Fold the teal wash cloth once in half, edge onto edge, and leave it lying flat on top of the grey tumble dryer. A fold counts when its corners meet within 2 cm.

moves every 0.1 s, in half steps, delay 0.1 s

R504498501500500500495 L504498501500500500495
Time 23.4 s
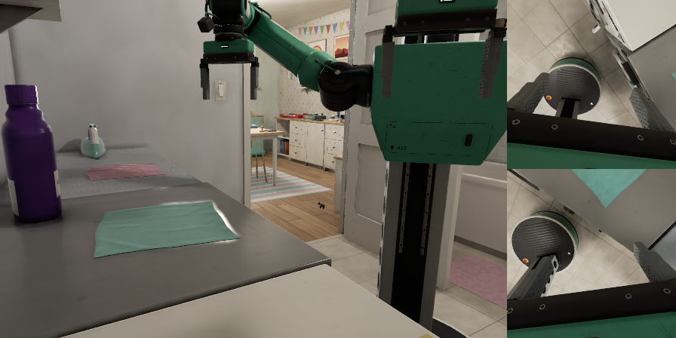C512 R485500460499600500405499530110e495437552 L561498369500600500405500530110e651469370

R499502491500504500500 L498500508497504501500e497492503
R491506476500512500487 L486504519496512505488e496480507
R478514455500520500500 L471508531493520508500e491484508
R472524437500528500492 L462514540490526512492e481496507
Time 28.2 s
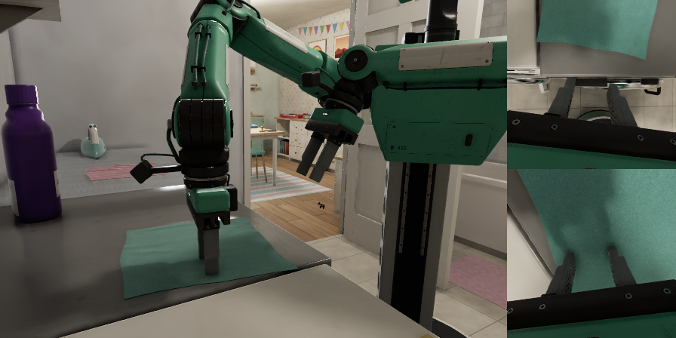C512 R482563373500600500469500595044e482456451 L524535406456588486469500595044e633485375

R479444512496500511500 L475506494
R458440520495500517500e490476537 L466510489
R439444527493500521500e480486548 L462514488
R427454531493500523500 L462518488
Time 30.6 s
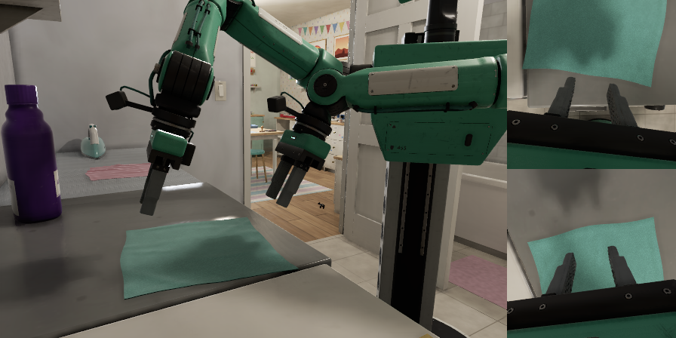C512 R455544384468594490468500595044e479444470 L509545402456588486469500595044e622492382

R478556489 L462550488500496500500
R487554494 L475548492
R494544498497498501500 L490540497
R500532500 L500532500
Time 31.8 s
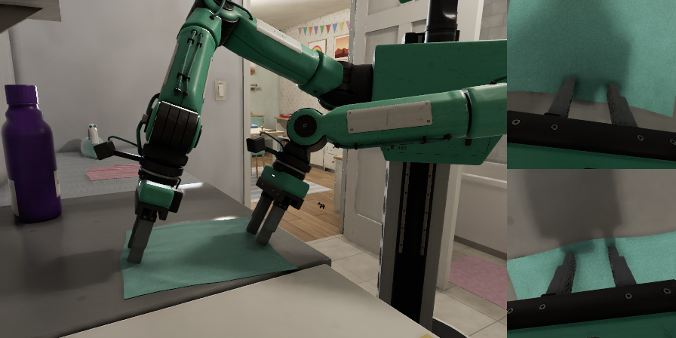C512 R450563381467594488467500594043e477454462 L500562398455588484467500594044e615501388

R501502504500500500493 L501502504502500501490
R501502504500500500490 L501502504502500501490
R500502506500500500490 L501502504500500500490
R500502506500500500490 L501502504500500500490
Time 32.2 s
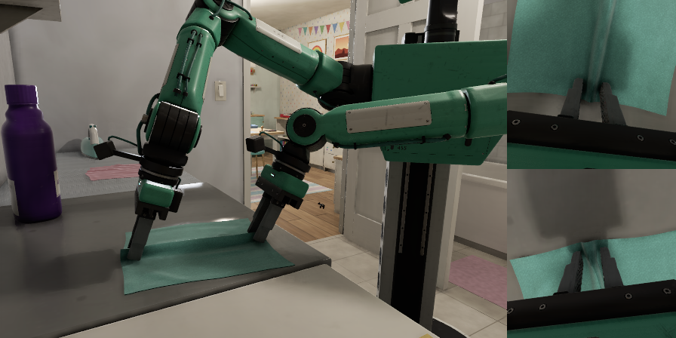C512 R449563381467594488467500594019e477454462 L499562399455588484467500594023e615501388

hold
R501502504500500500493 L503502505501500498493
R500502506
R500502506502500501495 L501502504500500500495
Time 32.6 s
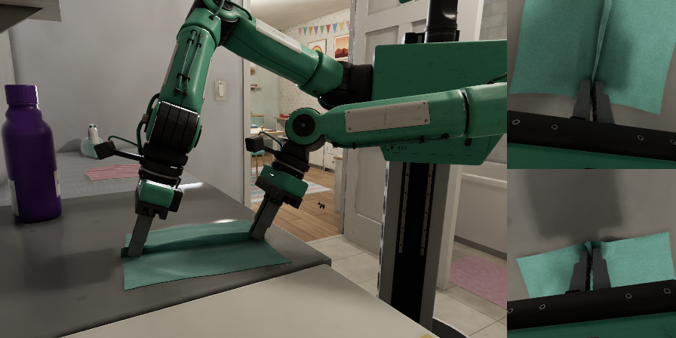C512 R449563382467594488467500594005e476454463 L499562399456588484467500594005e614501388

R500502506 L501502504
L501502504
R500502506
R498500508 L500502506
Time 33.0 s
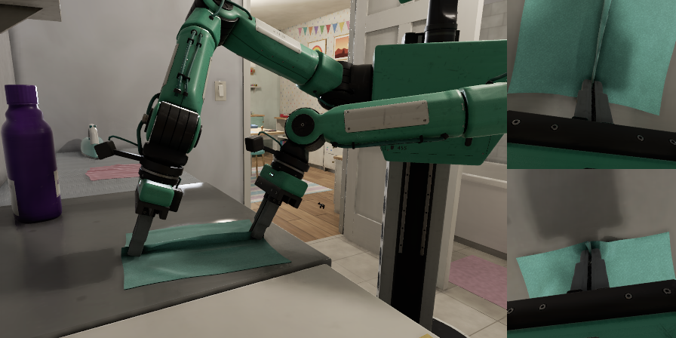C512 R449563382467594489467500594002e476454463 L499562400456588484467500594002e614501388

R498492506 L500492506
R500478506 L501480504502500501500
R499458508 L500460506504500501500
R500442515 L500442513508500502500
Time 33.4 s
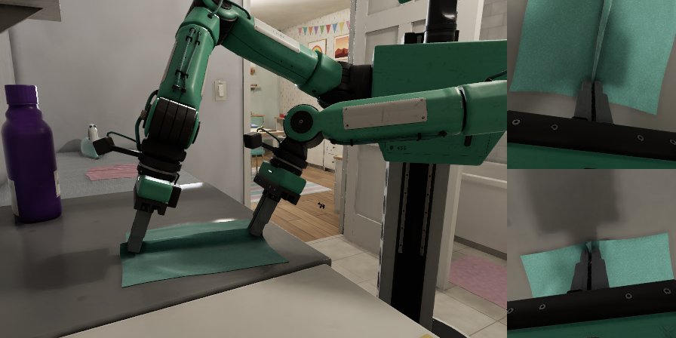C512 R448560383467594489467499594002e476453464 L498559400455588485467499594002e614500388

R496426526 L495426528517500505500
R490418537 L490416539526500510500e506496495
R487422546501500498500 L485420548532500512500
R486434550 L484432550532500512500
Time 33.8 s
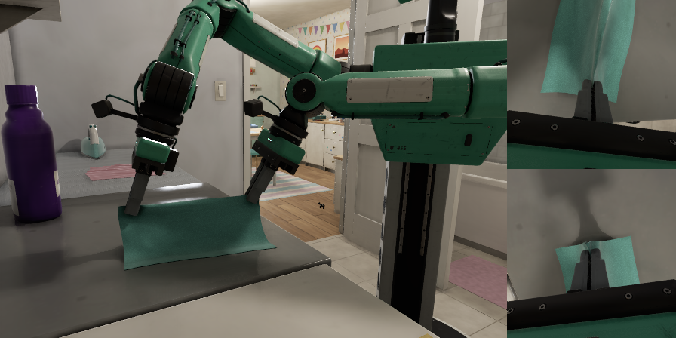C512 R447545389467594489467500594002e475447475 L497544407451587497467484593002e615496387

R487448546 L485448546530500512500
R490460539e498490539 L490460539526500510500
R493472527e500492525 L493472527518500508500
R496480518 L496480520513500504500
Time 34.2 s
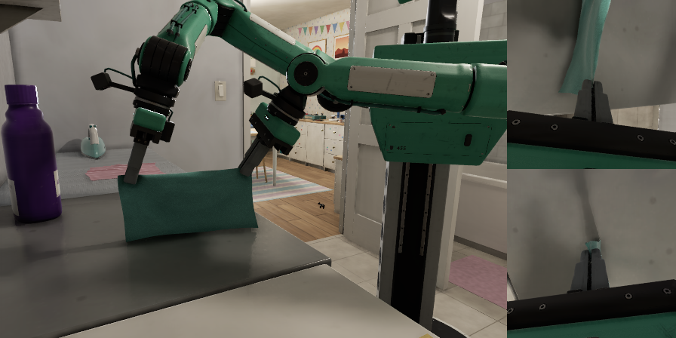C512 R444535398468594489467500594002e474444488 L494533416445582515469463588002e615498387

R499488510 L498490512
hold
hold
hold
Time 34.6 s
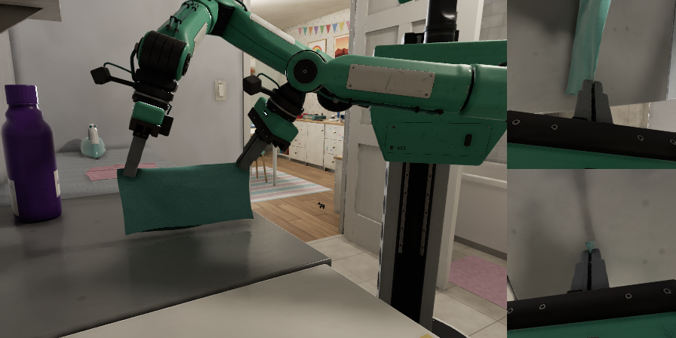C512 R443533400468594489467500594002e474443491 L493532417444581518469460586002e614499388

hold
hold
hold
hold
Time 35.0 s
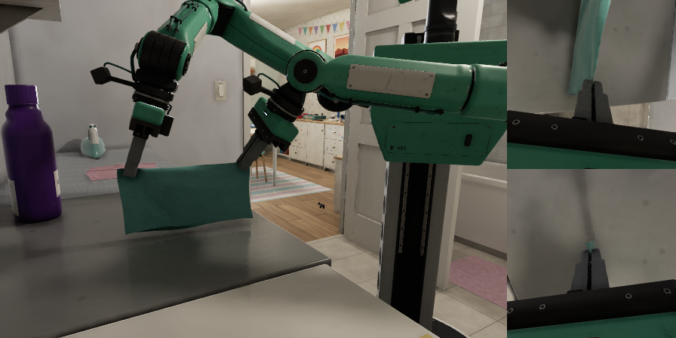C512 R443533400468594489467499594002e474443491 L493532417444581518469460586002e614499388

R509506484 L509506484494500498500
R515516467 L517516466489500496500
R520530450 L523532448483500495500
R523544442 L525546441479502493500
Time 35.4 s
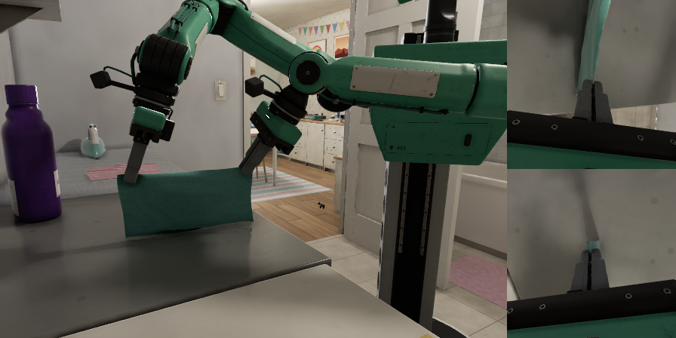C512 R444536395468594489467499594002e475443486 L495535412446583513468465588002e616498387

R523552440 L524552438477502493500
R523556440 L524556438475500492500
R523554440497500501500 L525558441475500492500
R523550442 L525554441478500491500
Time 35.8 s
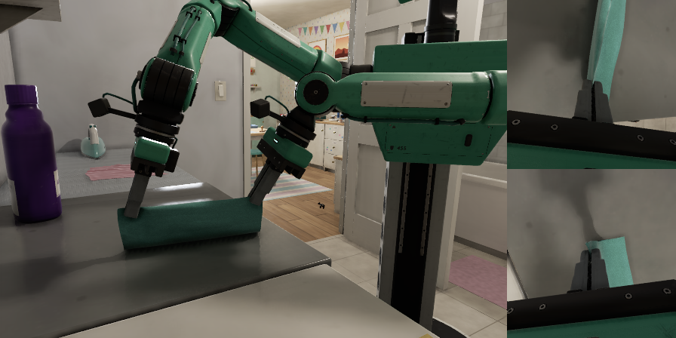C512 R449548382468594490467499594002e477447470 L499547399450587499468483593002e619499384

R521542446 L524544445482500492500
R520534452 L521534452483498495500
R517520461 L518522462487500496500
R513510473 L515512473490500497500
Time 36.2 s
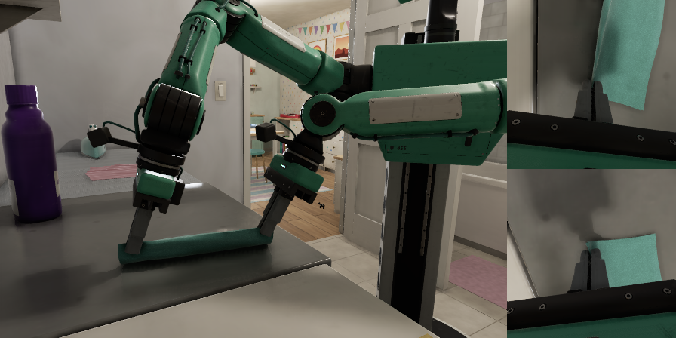C512 R453557370468594489467499594002e480453456 L503556387455588487467497594002e621500383

R509504484 L510504482
R506500489500500500514e500518487 L507502490498500499514
R506500489500500500510 L507500490500500500510
R508500488500500500516 L508500488500500500509
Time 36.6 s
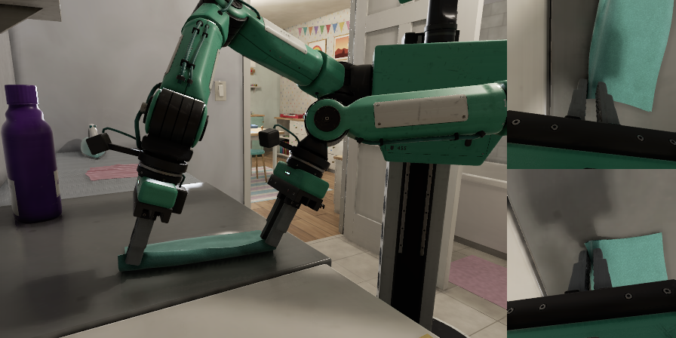C512 R455558366468594489467500594014e482456452 L505557383456588485467500594016e622500382

R510500482 L508502482
R510502480 L510502480
R509508484 L509506484
R506510487 L507512490
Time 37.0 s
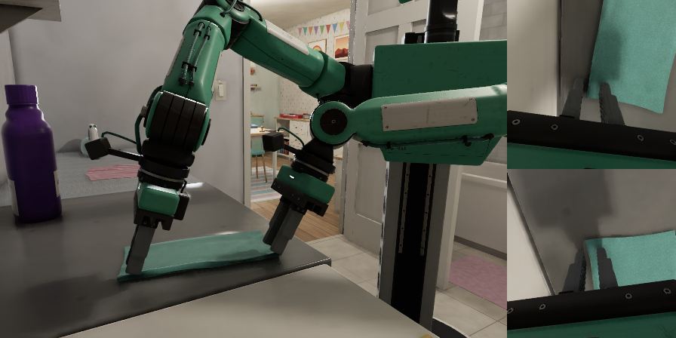C512 R456560362468594489467500594022e483457448 L506558379456588485467500594022e624500381

R504510495 L504514495
R502510501 L503512499
R501504503
hold
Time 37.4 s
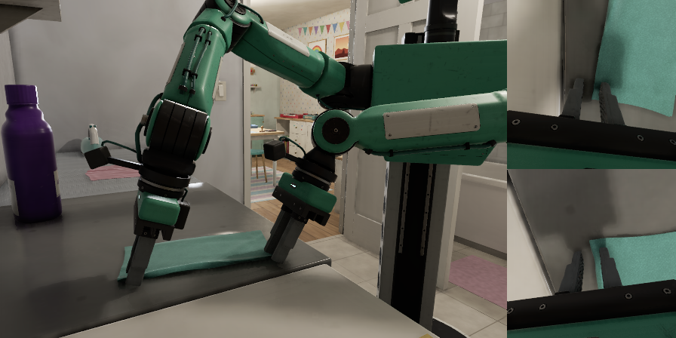C512 R457562361468594489467500594022e484459446 L507561378456588485467500594022e624502381

hold
hold
R502478501 L502478501
R502454501499500502510 L502454501500500500510
R504422501 L504424501
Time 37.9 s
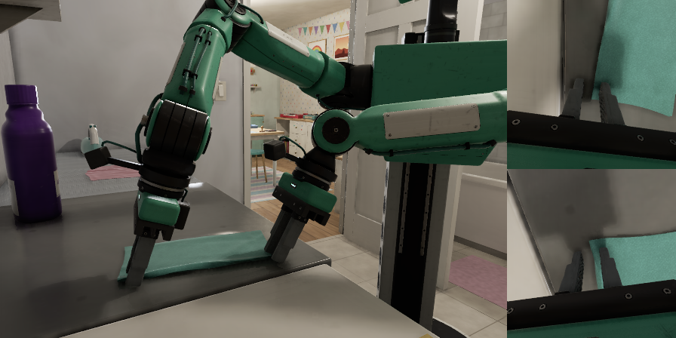C512 R456561361468594489467500594022e484459446 L507560378456588485467500594022e624501381

R505404504500500500510 L503406503500500500512e501460498
R504396501e495474528 L502396501e498456499
R502404501e490486526 L502404501e497458503
R499424502 L502422501
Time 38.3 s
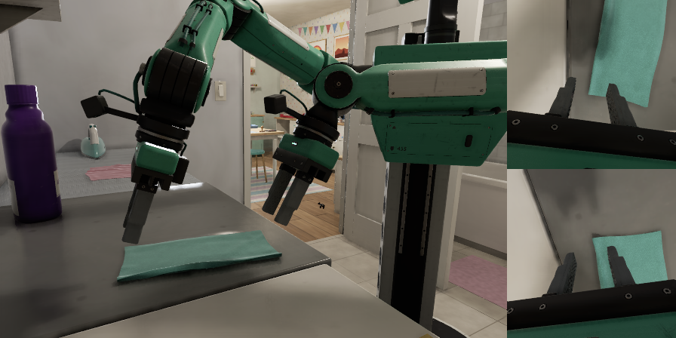C512 R457543361468594489467500594042e483451452 L507542378456588485467500594042e625492380

R501448503 L501448503
R504474501 L502474501
R504490499500500500505 L502490501499500502505
hold
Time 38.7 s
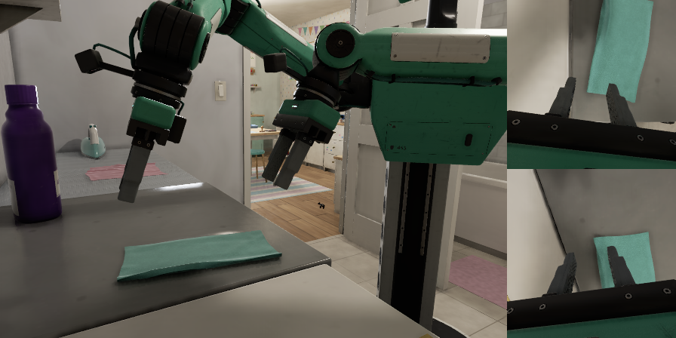C512 R456531361468594489467500594042e483448456 L507530378456588485467500594042e624486380

L504498501500500500497
R503496503500500500497
hold
hold
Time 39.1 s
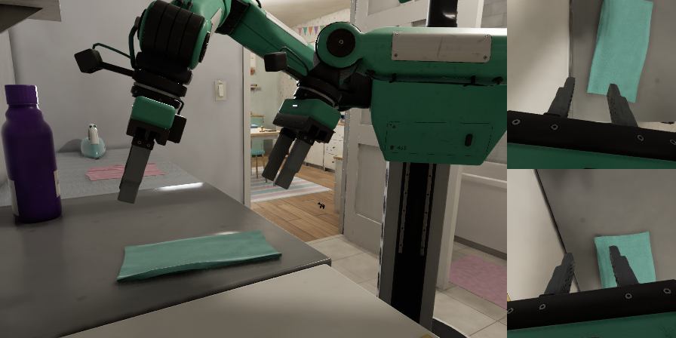C512 R457531361468594489467500594047e483448456 L507530378456588485467500594044e625486380

hold
hold
hold
hold
